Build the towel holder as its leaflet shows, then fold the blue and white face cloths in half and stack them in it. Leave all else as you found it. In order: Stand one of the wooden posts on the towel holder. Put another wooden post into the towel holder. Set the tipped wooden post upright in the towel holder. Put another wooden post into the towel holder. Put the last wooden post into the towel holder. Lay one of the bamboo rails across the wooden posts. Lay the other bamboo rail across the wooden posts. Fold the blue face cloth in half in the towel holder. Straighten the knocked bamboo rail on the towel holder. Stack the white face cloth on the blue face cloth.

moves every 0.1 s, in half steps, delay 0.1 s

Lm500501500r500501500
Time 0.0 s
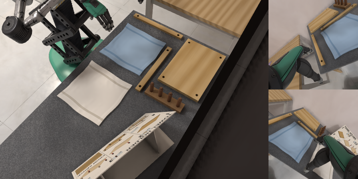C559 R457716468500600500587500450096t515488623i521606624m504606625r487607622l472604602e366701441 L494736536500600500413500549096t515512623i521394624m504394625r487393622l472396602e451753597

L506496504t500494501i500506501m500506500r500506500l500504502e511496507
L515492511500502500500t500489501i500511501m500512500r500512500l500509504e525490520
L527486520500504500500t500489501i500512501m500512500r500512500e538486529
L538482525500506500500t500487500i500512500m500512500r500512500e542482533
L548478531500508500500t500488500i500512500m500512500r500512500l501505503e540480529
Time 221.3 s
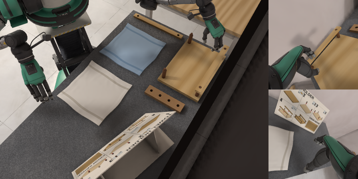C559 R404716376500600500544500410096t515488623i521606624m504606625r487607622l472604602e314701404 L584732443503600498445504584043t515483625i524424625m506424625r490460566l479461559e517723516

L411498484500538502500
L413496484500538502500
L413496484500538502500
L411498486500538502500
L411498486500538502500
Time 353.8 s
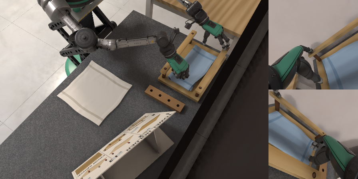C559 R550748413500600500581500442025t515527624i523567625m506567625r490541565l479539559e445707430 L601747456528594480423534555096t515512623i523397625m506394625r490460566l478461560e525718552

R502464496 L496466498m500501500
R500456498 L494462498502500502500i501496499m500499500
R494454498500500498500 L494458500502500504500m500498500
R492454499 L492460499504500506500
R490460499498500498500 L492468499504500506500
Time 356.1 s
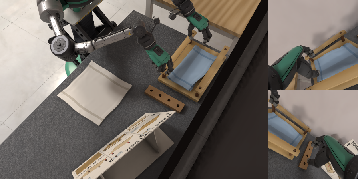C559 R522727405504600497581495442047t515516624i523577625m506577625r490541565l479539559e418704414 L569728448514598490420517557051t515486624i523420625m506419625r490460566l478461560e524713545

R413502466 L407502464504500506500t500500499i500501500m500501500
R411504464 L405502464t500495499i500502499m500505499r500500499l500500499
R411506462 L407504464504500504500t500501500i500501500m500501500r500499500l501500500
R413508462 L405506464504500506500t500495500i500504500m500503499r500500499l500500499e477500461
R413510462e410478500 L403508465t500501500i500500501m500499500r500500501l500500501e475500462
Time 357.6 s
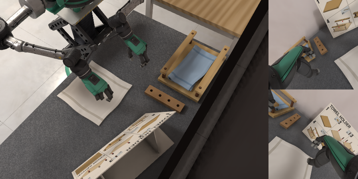C559 R457738376503600498581496442047t515516624i523577625m506578625r490541565l479539559e357684422 L494738422505600497419506558047t515484625i524422625m506422625r490460566l478461560e506703516

R424532475 L407532484502500504500e459462465
R427538485 L412536496e462484473
R434542499 L422540507
R439544510 L433544515502500502500
R445544518 L443544518
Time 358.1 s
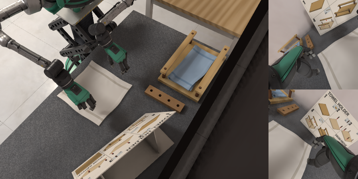C559 R439748373503600497581496442047t515516624i523577625m506578625r490541565l479539559e348675430 L473748421503600499418504558047t515484625i524422625m506422625r490460566l478461560e496700509

R453542519 L451542517500502502500
R463538519 L463536517
R473528514 L475528512
R487514509 L486516507
R496504504
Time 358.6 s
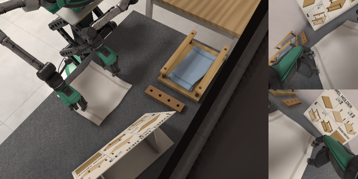C559 R430756377503600498581496442047t515516624i523577625m506578625r490541565l479539559e346671433 L464757424503600498419503558047t515484625i524422625m506422625r490460566l478461560e493705509

hold
R500500500 L500498500
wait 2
R500506500502500502500 L500506498
R498514498 L498512496
R498520498502500502500 L498516496e490518501
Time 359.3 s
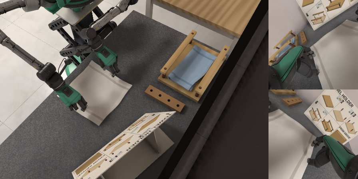C559 R430758377502600499581497442047t515516624i523577625m506578625r490541565l479539559e346672433 L463758424503600499419503558047t515484625i524422625m506422625r490460566l478461560e492706509

R498522498 L498518498e490524503
R498520500 L498520500e492524505
R498520500 L500520500e494522504
R498518500 L500518500
R500516500 L500518500
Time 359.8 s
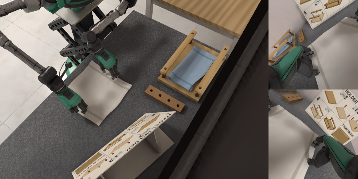C559 R429763377502600499581498442047t515516624i523577625m506578625r490541565l479539559e347673431 L463763423502600499419503558047t515484625i524422625m506422625r490460566l478461560e490711510

R500514500 L500514500
R500512500 L500510500
L500506502
hold
Lt500500499
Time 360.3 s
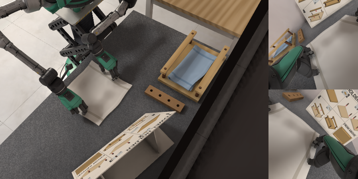C559 R429765377502600499581498442046t515516624i523577625m506578625r490541565l479539559e348674430 L463765423502600498419503558047t515484624i524422625m506422625r490460566l478461560e490712510

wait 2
R500504500 L502502500
R500506500m500500501
Ri501501500
Rt501499500m500501501 Lm500501500
Lt499500501m500501501
hold
Rt500502500i500498500m500497500 Lt500498500i500503500m500503500
Rt500505500i500495500m500495500 Lt500495500i500505500m500506500
Rm500494500
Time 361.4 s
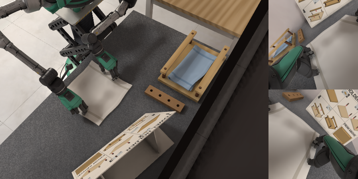C559 R430765376502600499581498442046t515516624i524576625m507576626r490541565l479539559e348674430 L463765423502600498419503558045t515484624i524424625m506424626r490460566l478461560e490712510

Ri500495500 Li500505500m500505500
Rt500505500i500495500m500494499 Lt500495500i500505500m500506500
Rt500505500i500495500m500494499 Lt499494500i500505500m500506500
Rt500501500i500495500m500494500 Li500505500m500506500
Ri500495500m500495500 Lt499497499i500505500m500507499
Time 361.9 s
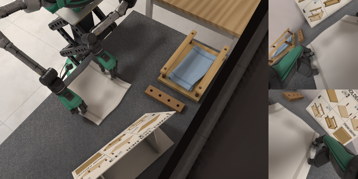C559 R429765377502600499581498442038t515517625i524569625m507570625r490541565l479539559e348674430 L463765424502600499419503558036t515482625i524431625m506431626r490460566l478461560e490712510

Ri499495500m500495500 L502504498t500499499i500505500m500507499
Ri499494500m500494500 Li500505500m500507499
Ri500494500m500494500 Li500505500m500506500
Ri500494500m500494500 Li500506500m500506500
Ri500493500m500493499 Li500506500m500506500
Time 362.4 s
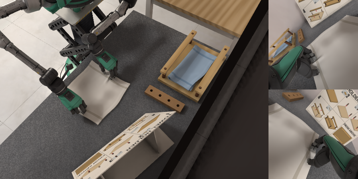C559 R430765376502600499581497442034t514515625i524563626m507566627r490541565l479539559e348674430 L463765423502600498419503558031t515484624i524438626m506439626r490460566l478461560e490712510

Ri500493500m499498499 Li500507499m500507499
Ri500492499 Li500507499m500507499
Ri500491499 Li500507499m500502498
Rt501504500i499494499m500499500 Li500505500m500500499
Rt501509499i498495498m500496499 Li500505500
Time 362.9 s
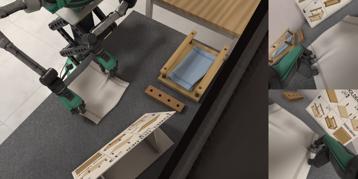C559 R430765376502600499581497442030t515515625i525556627m506564626r490541565l479539559e348674430 L463765423503600498419503558024t515483624i524446626m507443625r490460566l478461560e490712510

Rt501514498i498493497m500493498r500500497l500500497 Li499505499
Rt501515498i498493497 Li499506499
Ri499494498m500495498 Lt500494500i499502499m500501500
Rt501510499i499495499m500497500r500500497l501501498 Lt500489499i499503499m499504499r500500498l501500498
Rl501501498 Lt500485498i498505498m499506498r500500497
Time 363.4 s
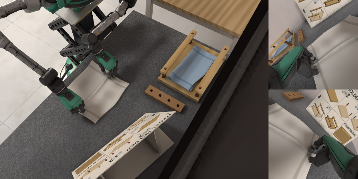C559 R429766377502600499581498442012t515526624i523550624m506556623r490541562l479540556e348674430 L463765423502600498419503558018t515481624i523452625m506443625r490460566l478461560e490712510

Rt501508499i499496499m500497500r500500497l501501498 Lt501486498i499504499m499506498l501499497
Rt501509498i499495499m500496499r500501497l500500498 Lt501489498i500502499m500505498r500500497l501500497
Ri499495499m500496499l500500498 Lm500504499r500500497
Rt501508498i499495498m500496499r500501497l500500498 Lt500492499i500503499r500500497l500500498
Rt500508499i499495498l500501498 Lt500492499i499504499m500503500r500500497l500500498
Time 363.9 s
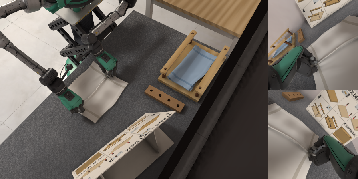C559 R429766377502600499581498442005t515529623i523547625m506552623r490542558l479540553e348674430 L463765423502600499419503558005t516472623i523454624m506450623r490460561l479461556e490712510

Rm500497500r500501498 Lt500491499m500503500l500500498
Ri499495498l500501499 Lt500490498m500504499r500499497l500499498
Rt501509498r500501499l500501499 Ll500499498
Rm500497499 Ll500499498
R500502498 L502500498m500503499r499499498
R500500498 Ll500499499
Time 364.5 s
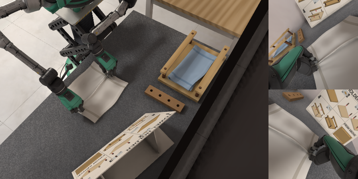C559 R429765377502600499581498442003t515530624i523546624m506550624r490543556l478542551e348674430 L463765423502600499419503558003t516471624i523454624m506452624r490459557l479460552e490712510

R500498498 L502498500l500499499
R500496498 L502494500t500490498r500498499
R500494498t500509498 L502490500
R502490500 L502488500
R502486500 L502488500m499503499
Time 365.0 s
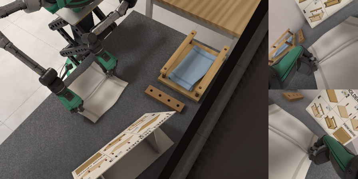C559 R430764376502600499581498442002t516531624i523547624m507550624r490543556l478542551e348674430 L464763423503600499419503558002t516470624i524453625m506452624r490457556l478459551e491712510

R502484500 L502484498t500490497
R502482498 L502480498
R502478498 L504478498
R502476500 L504478498
R502480500 L502482498
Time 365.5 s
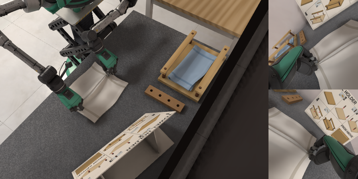C559 R430759376502600499581498442002t516531624i523547624m507550624r490543556l478542551e347672432 L464759423502600499419503558002t516470624i524453625m506453624r490457556l478459551e491710509

L500490500
R500496500
hold
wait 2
R500492500 L502490500
R502482498 L502482498
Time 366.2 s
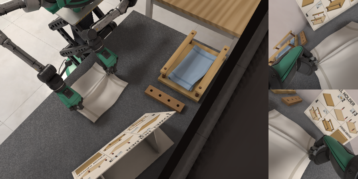C559 R430758376502600499581498442002t516531624i523547624m507550624r490543556l478542551e347672432 L465757423503600499419503558002t516470624i524453625m506453624r490457556l478459551e491709509

R504474498 L504476498
R504472500e492502507 L502472500
R502470500 L504470500
R504468498 L504468498e508470495
R504466498 L504466498e510460493
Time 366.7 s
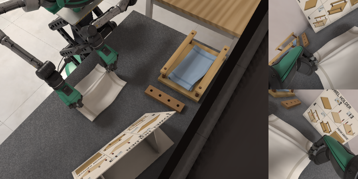C559 R431750375502600499581498442002t516531624i523547624m507550624r490543556l478542551e345671434 L465750422503600498419503558002t516470624i524453625m506453624r490457556l478459551e492705509

R504462498 L506462496e508462493
R506456496498500498500 L506458496502500502500e506464496
R506454496 L506454498e506458496
R508450497m499497499 L506450500e506450498
R510448499 L506448500e506448500
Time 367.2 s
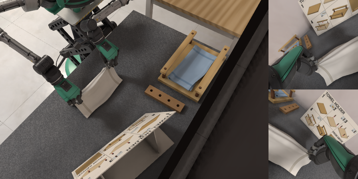C559 R432739375503600498581497442002t516531624i523547624m506550624r490543556l478542551e344670435 L467739421502600499419502558002t516470624i524453625m506453624r490457556l478459551e494694507

R512446497 L508446497e504448500
R514446495 L512448495e502450500
R520444493 L520446493e504450504
R528444494 L528442494e509446509
R538446499 L540442501e519458515
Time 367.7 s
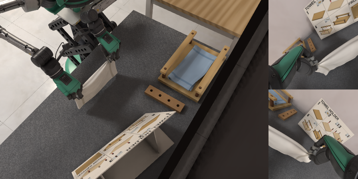C559 R437725373503600498581497442002t515531624i523547624m506549624r490543556l478542551e345672434 L471725420502600499419502558002t516470624i524453625m506453624r490457556l478459551e495681508

R548448503 L549444507498500498500e525456520
R557454506 L555454510e528458522
R561462510 L559462510e530470524
R561470514498500498500 L561472514e534482526
R563476516 L563478516
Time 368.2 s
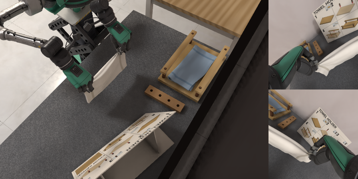C559 R451714375503600498581496442002t515531624i523547624m506549624r490543556l478542551e353679425 L485714422503600498419503558002t516470624i524453625m506453624r490457556l478459551e503672514

R565476518 L568478519
R566478522 L568480521500500498500
R568480523498500498500 L570482523
R570482525 L570484525
R574482527 L572486527
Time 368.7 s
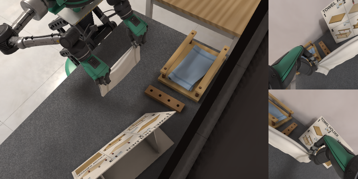C559 R469709381504600497581495442002t515531624i523547624m506549624r490543556l478542551e369691415 L503709428504600498419504558002t516470624i524453625m506453624r490457556l478459551e513671523

R576484529 L572486527498500498500
R576488527498498498500 L574488529
R574490527 L574490529
R574492527498500498500 L574492529500500498500
R574494525 L572492527
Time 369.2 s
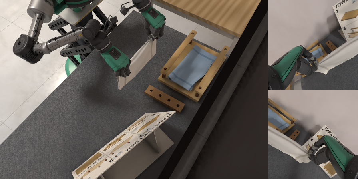C559 R488706388505600496581494442002t515531624i523547624m506549624r490543556l478542551e391699411 L522706435505600497419506558002t516470624i524453625m506453624r490457556l478459551e522672534

R572498523498500498500 L570494525498500498500
R570498523 L570496523
R570498525498500496500 L570498523498500498500
R572496525498500496500 L570498523498500496500
R572496525498500496500e561492508 L570498523e516502533
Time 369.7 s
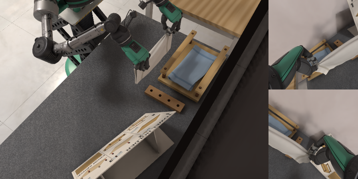C559 R507705394507600495581492442002t515531624i523547624m506549624r490543556l478542551e409700412 L540705441506600495419508558002t516470624i524453625m506453624r490457556l478459551e527674542

R570496525498500496500 L570498525498500496500e514498531
R570498525496500496500 L572496525498498496500
R572498525496500496500 L572496525498500496500
R572498523496500494500 L574498523498500496500
R572500521 L574500521496500496500
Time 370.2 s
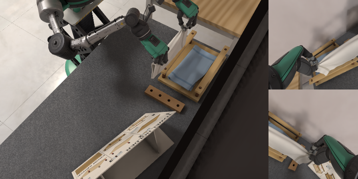C559 R526705401510599493581488442002t515531624i523547624m506549624r490543556l478542551e425698416 L559705448509599494419511558002t516470624i524453625m506453624r490457556l478459551e530675550

R567500515498500494500 L569498517496500496500
R565500512496500494500 L567496515498500494500
R563500510496500494500 L565496510498500494500
R563502508496500494500 L565500508496500494500
R563508506495500492500 L563506506494500494500
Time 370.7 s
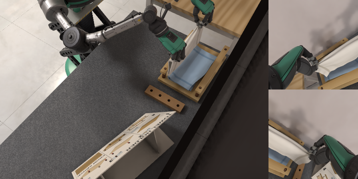C559 R543705404513599490580484443002t515532624i523547624m506549624r490543556l478542551e439696423 L577705451513599491420516558002t516470624i524453625m506452624r490457556l478459551e531677551

R561510506493500492500 L561510506493500492500
R556512502493500492500 L556514504495500492500e500506500
R550514499493500492500 L552516502495498492500
R542518495495500492500 L544516497493500492500
R535518492495500492500 L536518494495500492500
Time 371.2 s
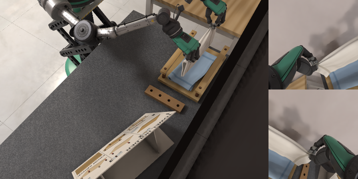C559 R557708405518597486579477444002t515532624i523547625m506549624r490543556l478542551e447695429 L591708452518597487421522556002t516469624i524453625m506452624r490457556l478459551e531679551

R531518488495500492500 L530518492496500494500
R527518488496500494500 L525520488496500494500
R523522488496500494500 L523522488
R521524489 L519524489498500496500
R517524489498500496500 L517524491498500496500
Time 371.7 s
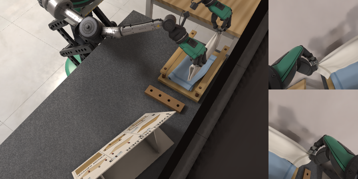C559 R565714401523596483578471445002t515532624i523547625m506549624r490543556l478542551e453695435 L599714449523596484422528556002t516469624i524453625m506452624r490457556l478459551e530683546

R515522491498500496500 L513524489498500494500
R512522493498500496500 L511520491
R510518493498500496500 L510518493498500498500
R508514493 L508516495498500498500
R506514496498502498500 L506514496498500498500
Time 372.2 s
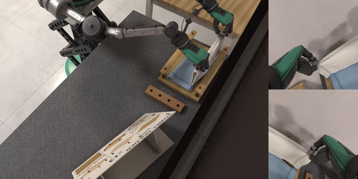C559 R569720399526595482577468445002t515532624i523547625m506549624r490543556l478542551e455696438 L602720447525595483423531555002t516469624i524452625m506452625r490457556l478459551e529687543

R504512498 L504510496498500498500
R504510498 L504508498498500498500
R502504498500500498500
hold
hold
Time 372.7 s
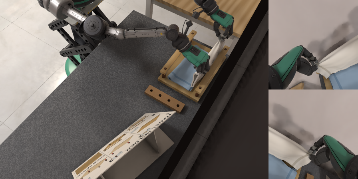C559 R570722399527594481577467445002t515532624i523547625m506549624r490543556l478542551e455697438 L603722446526595481423532555002t516469624i524452625m506452625r490457556l478459551e528688542

hold
hold
hold
hold
hold
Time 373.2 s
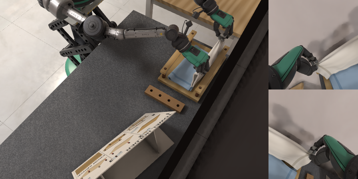C559 R570722399527594481577467445002t515532624i523547625m506549624r490543556l478542551e455697438 L603722446526595481423532555002t516469624i524452625m506452625r490457556l478459551e528688542

hold
hold
hold
hold
hold
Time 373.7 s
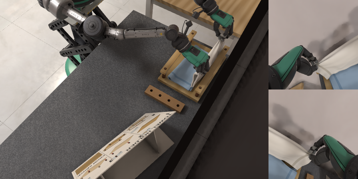C559 R570722399527594481577467445002t515532624i523547625m506549624r490543556l478542551e455697438 L603722446526595481423532555002t516469624i524452625m506452625r490457556l478459551e528688542

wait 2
R500508498 L502506496
R498516496 L504514494
R498522496 L501520492
R498522496 L500520496
R494520502502500502500 L494516502502500502500
